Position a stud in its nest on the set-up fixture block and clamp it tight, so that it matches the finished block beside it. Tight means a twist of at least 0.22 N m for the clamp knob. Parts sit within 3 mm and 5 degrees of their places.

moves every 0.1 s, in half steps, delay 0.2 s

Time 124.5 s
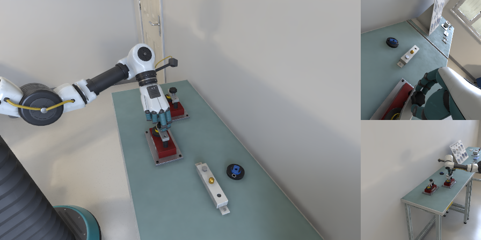C538 R484606384501600500543500410026t516526624i524567625m506567625r490542556l478542551e406572364

R497496498500454500500t500499500i500501500m500501500r500499500
R497496498500420500500t499497500i500502500m500503500r500499501
R497496498500398500500t499497500i500503500m500504500
R498496499500392500500
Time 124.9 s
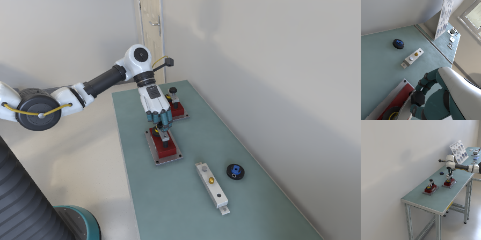C538 R484606384500600500565500424030t517523625i524568625m506568625r490542556l478542551e403577358

R499496502500390500500
R498496503500390500500t499499500r500500501l500499501
R498496503501390498500
R498496503503390499500r500500503l500499501
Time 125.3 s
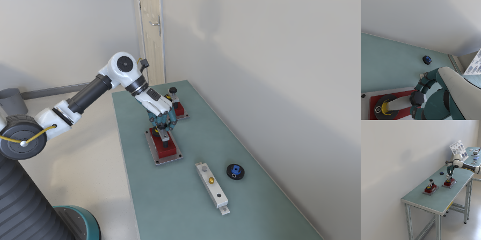C538 R484606384500600499599500486034t516522625i524570625m506571625r490542557l478542551e400585342

R496496502503390499500i500501500m500501500r500500504l501499505
R493494503503398499500r500499503l501499504
R493494503503432499500r500497504
R495492504503468499500r500498504l500500502
